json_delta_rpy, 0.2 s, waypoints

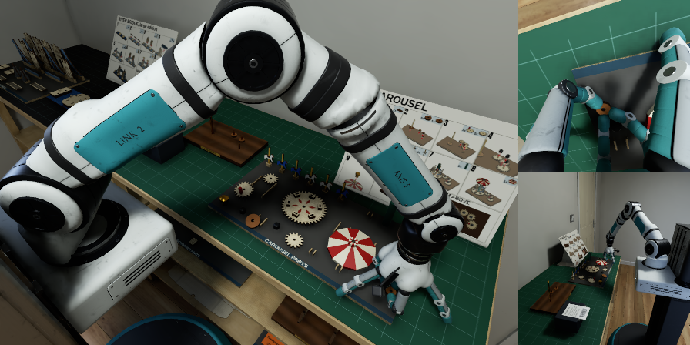R 420 -469 9, 0 0 -100, 93 38 0, 16, tips 0 -16 132, 107 -35 134, 9 13 132, -9 13 132, -106 -34 134. Base. Camera -31 -439 644, 61 45 -65, 60 -80 1

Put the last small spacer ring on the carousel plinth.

{"arm": {"position": {"x": 0.1, "y": -0.1, "z": 0.3}, "rotation": {"roll": 0.0, "pitch": -0.1, "yaw": -0.1}, "grip": 0.01, "thumb": {"thumb_x": 0.0, "thumb_y": 3.9, "thumb_z": -2.0}, "index": {"index_x": -6.0, "index_y": 2.0, "index_z": 4.5}, "middle": {"middle_x": -2.3, "middle_y": -3.4, "middle_z": -2.6}, "ring": {"ring_x": 2.0, "ring_y": -4.0, "ring_z": -2.5}, "little": {"little_x": 6.0, "little_y": 2.0, "little_z": 4.5}}}
